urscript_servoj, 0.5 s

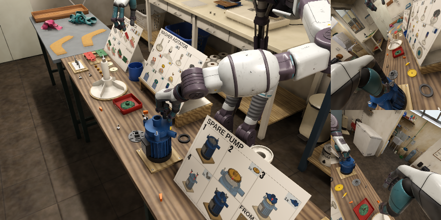R joints 119 63 -98 117 -102 63 -141, 652 -231 445, 0 0 -100, 95 32 0, 49, tips 21 23 153, 33 92 155, 9 93 154. L joints 91 49 -94 84 118 -49 -55, 739 190 204, 2 -8 -100, -26 96 -8, 0, tips 22 -48 153, 24 -71 155, 9 -56 79. Torso joints 551. Base. Camera 1249 901 879, -47 -66 -59, -81 59 -2
servoj([2.0704, 1.1010, -1.7113, 2.0370, -1.7785, 1.1021, -2.4543]) # right
rq_move(150) # right
set_thumb([0.021, 0.023, 0.153]) # right
set_index([0.033, 0.092, 0.155]) # right
set_middle([0.009, 0.093, 0.154]) # right
servoj([1.5963, 0.8587, -1.6323, 1.4748, 2.0670, -0.8578, -0.9546]) # left
rq_move(255) # left
set_thumb([0.022, -0.048, 0.153]) # left
set_index([0.024, -0.071, 0.155]) # left
set_middle([0.009, -0.056, 0.079]) # left
set_torso([0.551])
set_base([0.000, 0.000, 0.0000])

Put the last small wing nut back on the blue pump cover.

set_index([0.034, 0.093, 0.154]) # right
set_middle([0.008, 0.093, 0.154]) # right
rq_move(238) # left
set_thumb([0.022, -0.038, 0.153]) # left
set_index([0.024, -0.078, 0.154]) # left
set_middle([0.009, -0.054, 0.088]) # left
